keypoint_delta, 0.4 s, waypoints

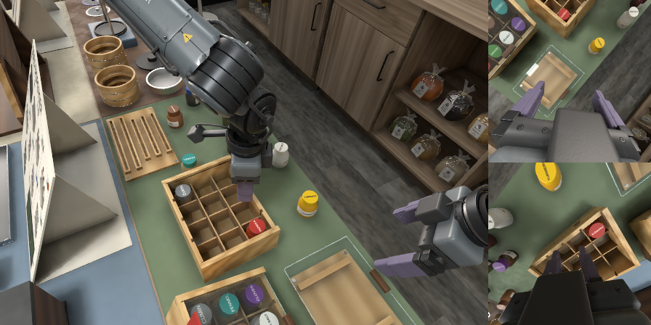R 10 507 358, 0 100 0, -2 0 -100, 37. L 246 447 215, -36 91 23, 54 0 84, 94. Base. Camera 1415, 1 77 64, 100 -1 0

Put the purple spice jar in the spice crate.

R483500598476501496527501507 L500500500 B500500500
